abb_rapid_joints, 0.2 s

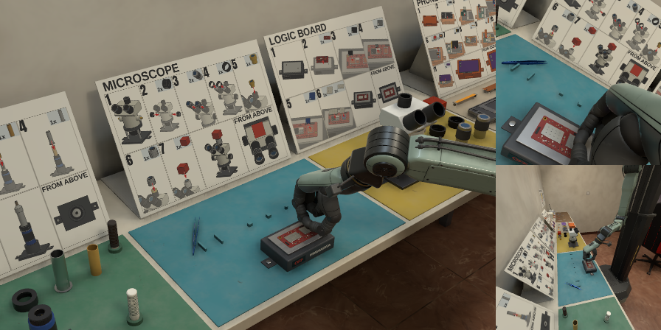R joints -35 -11 106 -23 -65 50, 453 194 42, 1 10 -99, 99 -15 0, 0, tips 22 48 129, 25 62 131, 8 52 86, -14 48 76. Torso joints 755. Camera -154 936 790, 62 -58 -53, -68 -74 1
MoveAbsJ [-34.8,-11.4,105.9,-23.1,-64.6,50.0], vmax, fine, tool0;
g_MoveTo 0.0;
Set_thumb [22.4,47.5,128.5];
Set_index [25.2,61.8,130.7];
Set_middle [8.0,52.4,85.9];
Set_ring [-13.6,48.5,76.0];
Set_torso [755.0];

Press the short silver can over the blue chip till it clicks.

MoveAbsJ [-35.3,-11.0,104.6,-23.5,-64.1,50.9], vmax, fine, tool0;
Set_thumb [23.4,52.3,126.2];
Set_index [26.1,56.6,127.1];
Set_middle [8.0,52.4,82.0];
Set_ring [-13.7,48.5,73.7];
